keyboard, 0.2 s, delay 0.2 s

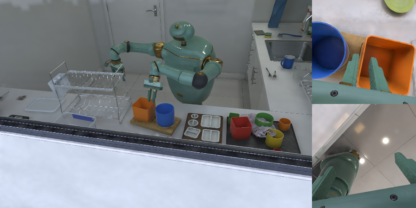R -347 863 1620, 0 100 0, -71 0 70, 110. L -89 824 1220, -21 89 -41, -89 0 46, 20. Base. Camera 994, -4 57 82, 100 7 0

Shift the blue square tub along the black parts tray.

L> d1 r6
